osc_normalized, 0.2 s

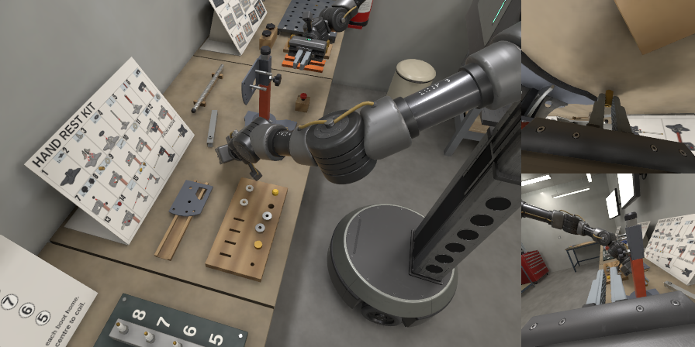R 538 -11 225, 1 100 0, 100 -1 0, 10. L 675 219 24, 45 -46 -76, 71 70 0, 13. Base. Camera 364 856 771, 20 -61 -77, -95 -33 1

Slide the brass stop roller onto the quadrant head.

[0.000, 0.000, 0.000, 0.000, 0.000, 0.000, 0.82, -0.007, 0.024, 0.056, 0.000, 0.000, 0.000, 0.85, 0.000, 0.000, 0.000]
